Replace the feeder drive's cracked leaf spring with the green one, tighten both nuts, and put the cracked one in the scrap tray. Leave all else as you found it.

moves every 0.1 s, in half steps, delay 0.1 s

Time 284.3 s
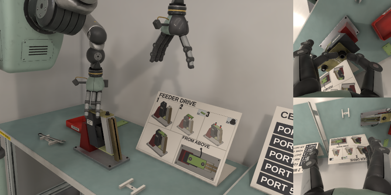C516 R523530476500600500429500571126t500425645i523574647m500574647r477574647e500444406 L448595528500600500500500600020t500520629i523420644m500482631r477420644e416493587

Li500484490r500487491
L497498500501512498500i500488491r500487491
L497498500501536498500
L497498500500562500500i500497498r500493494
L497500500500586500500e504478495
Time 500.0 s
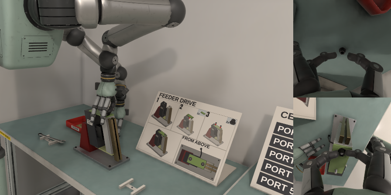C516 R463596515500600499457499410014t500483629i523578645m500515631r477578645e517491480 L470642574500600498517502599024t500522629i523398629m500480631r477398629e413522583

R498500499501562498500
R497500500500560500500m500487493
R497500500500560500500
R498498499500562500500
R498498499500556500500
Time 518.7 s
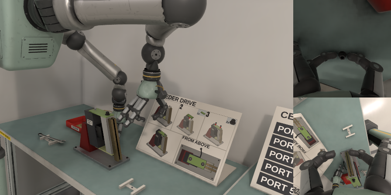C516 R505582467500600499413500450030t500475629i523599632m500523631r477602629e516489399 L470648574500600498517502599023t500521629i523398629m500481631r477398629e414526581

Lm500505500
Lt500497500m500504500
Lt500502500m500501500
L497502500t500499499i500501501m500504498r500501501
Lt500499498i500505504m500505497r500504504
Lt500497499i500506505m500506498r500505505
Li500506505m500505498
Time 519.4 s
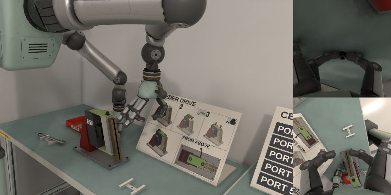C516 R505582467500600499413500450030t500475629i523599632m500523631r477602629e516489399 L470648573500600498517502599015t500518628i523399630m500486630r477399630e414526580

Li500506504
L497502500i500505504
hold
hold
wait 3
L496500502t500495498i500504503m500506497r500502501
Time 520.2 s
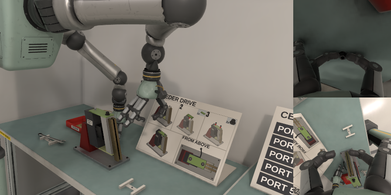C516 R505582467500600499413500450030t500475629i523599632m500523631r477602629e516489399 L470648573500600497517503599015t500518628i523404635m500486630r477403634e414527580

Li500505503m500507497r500502502
L498502503t500494498i500505504m500508497r500502502
Li500506504m500509496r500502502
Lt500494497m500511495r500504503
hold
R499498502 Lt500492496i500507504m500512493r500505503
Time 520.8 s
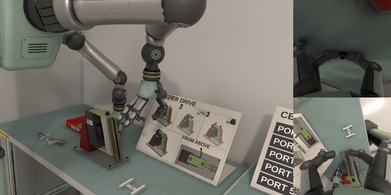C516 R505582467500600499413500450030t500475629i523599632m500523631r477602629e516489399 L470648573500600497517503598015t500518629i523405636m500486631r477405635e414526580

hold
L497500500500500500500m500513493r500506504
L498500503503500500500
L498500506i500507504r500507504
L497498508
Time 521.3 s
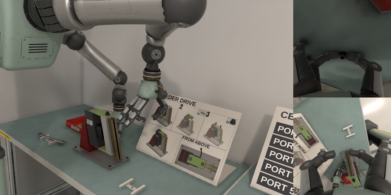C516 R505582467500600499413500450030t500475629i523599632m500523631r477602629e516489399 L470648573499600497517503598014t500518629i523407637m500486631r477406637e414526580

L497496508
L497494508i500507504r500507504
L496490505
L498488503i500506503r500507504
L499484502i500505503r500507504
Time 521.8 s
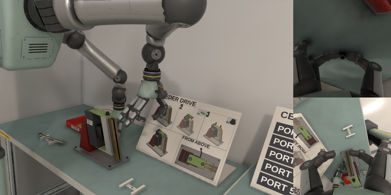C516 R505582467500600499413500450030t500475629i523599632m500523631r477602629e516489399 L470646574500600498517502598014t500518629i523414640m500486631r477413640e414525581

L498482499i500504503r500506503
L498480499i500503502r500506503
L497478500i500505503
L497482500
hold
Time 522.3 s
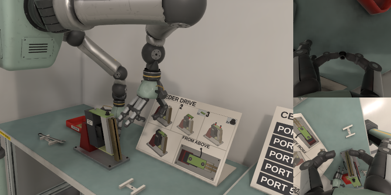C516 R505582467500600499413500450030t500475629i523599632m500523631r477602629e516489399 L470641574500600498517502599014t500518629i523420644m500486631r477421644e413522584

hold
hold
L496494499
L497486498
L498474499501498498500
L497464500
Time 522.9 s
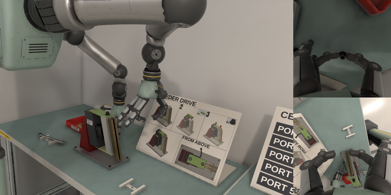C516 R505582467500600499413500450030t500475629i523599632m500523631r477602629e516489399 L470639573500600498517502599014t500518629i523422645m500486631r477422645e412521585

L498452499503498500500
L498444496502496501500
L498438496502496501500
L494436495
L494436495501498498500e493458515
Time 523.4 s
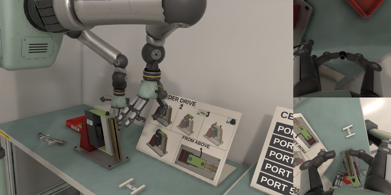C516 R505582467500600499413500450030t500475629i523599632m500523631r477602629e516489399 L470625573500600500514500599014t500518629i523422645m500486631r477422645e411513589

L494438495500496500500
L492436491500496500500
L490434487500496500500
L489432484
L489436481499498502500
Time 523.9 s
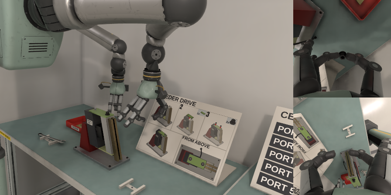C516 R505582467500600499413499450030t500475629i523599632m500523631r477602629e516488399 L469608570501600501511499599014t500518629i523422645m500486631r477422645e407502594

L486442479499496502500
L482452478500496500500e496470505
Re500504500 L480458474500496500500e499462502
L477460467e502456497
L473462456499496502500
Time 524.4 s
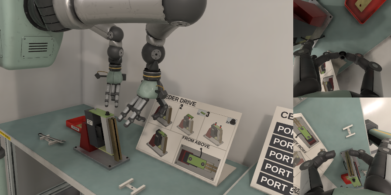C516 R505583467500600499413500450030t500475629i523599632m500523631r477602629e516488400 L465594564501600501508499600014t500518629i523422645m500486631r477422645e405493596

L472460448500496500500
L470474444500496500500e511468489
L470478444e515462484
L470486444499496502500
L469494443499496502500
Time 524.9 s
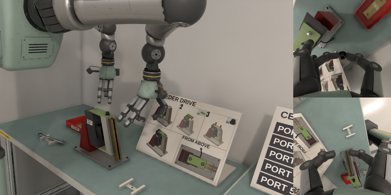C516 R505582467500600499413500450030t500475629i523599632m500523631r477602629e516489399 L458586550501600501504499600014t500518629i523422645m500486631r477422645e407483593

L470496441500496500500
L473496441i500501500m500512494
L473500441499498502500
L475504445499496502500
L479510458e522508482
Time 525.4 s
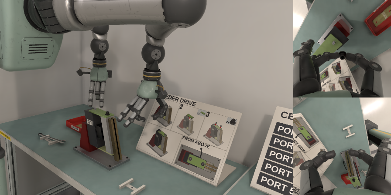C516 R505582467500600499413500450030t500475629i523599632m500523631r477602629e516489399 L451586534500600501501499600014t500518629i523423645m500486631r477422645e412485589

L484516472
L487516485
L491512493498500499500
L495506496t500493496m500511494
hold
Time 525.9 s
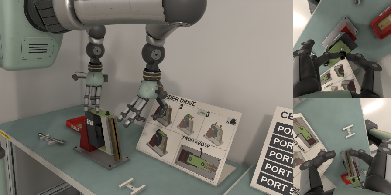C516 R505582467500600499413500450030t500475629i523599632m500523631r477602629e516488400 L448590528500600500500500600014t500518629i523423645m500486631r477422645e416488586

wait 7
L496500502
hold
hold
hold
L496502499
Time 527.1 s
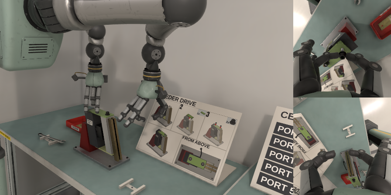C516 R505582467500600499413500450030t500475629i523599632m500523631r477602629e516488400 L448590528500600500500500600014t500518629i523423645m500486631r477422645e416488587

L496506499
L497510500
L497512500
L497510500
L498506503
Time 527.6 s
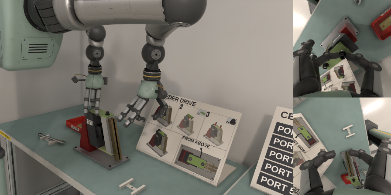C516 R505582467500600499413500450030t500475629i523599632m500523631r477602629e516488400 L448593528500600500500500600014t500518629i523423645m500486631r477422645e416490587

hold
L497500500
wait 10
L498500499
hold
L497502500
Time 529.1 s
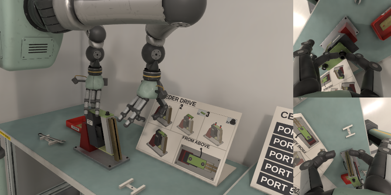C516 R505582467500600499413500450030t500475629i523599632m500523631r477602629e516488400 L448593528500600500500500600014t500518629i523423645m500486631r477422645e416490587

hold
hold
L496500499
L494502501
hold
L496504502
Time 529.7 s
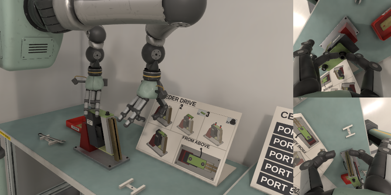C516 R505582467500600499413500450030t500475629i523599632m500523631r477602629e516488400 L448594528500600500500500600014t500518629i523423645m500486631r477422645e416491587

L497498500
hold
hold
hold
hold
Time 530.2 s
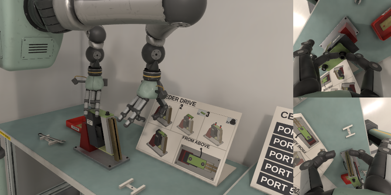C516 R505582467500600499413500450030t500475629i523599632m500523631r477602629e516488400 L448594528500600500500500600014t500518629i523423645m500486631r477422645e416491587

hold
L497500500500504500500m500512493
L496500502500516500500
L496502502501528498500
L496502502501538498500
L496500502500546500500
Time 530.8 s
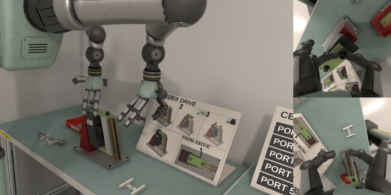C516 R505582467500600499413500450030t500475629i523599632m500523631r477602629e516488400 L448594528500600500511500599014t500518629i523423645m500486631r477422645e416490586

L496500502500552500500
L498500503500554500500
L497500500500556500500
L497500500500554500500
L497500500500550500500
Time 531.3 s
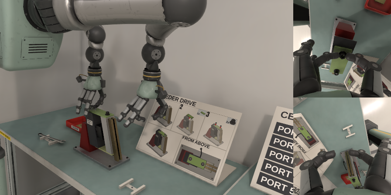C516 R505582467500600499413500450030t500475629i523599632m500523631r477602629e516488400 L447594529500600500556500583014t500518629i523423645m500486631r477422645e417488586

L499500502500542500500
L497500500501534498500
L496500502501524498500
L496500502500512500500
hold
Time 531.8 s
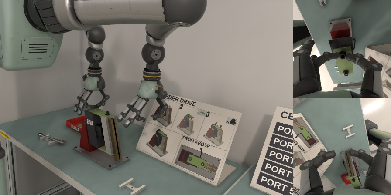C516 R505582467500600499413500450030t500475629i523599632m500523631r477602629e516488400 L448594529501600500582499557014t500518629i523423645m500486631r477422645e417486585

L497502500
hold
hold
hold
hold
L496498502500508500500
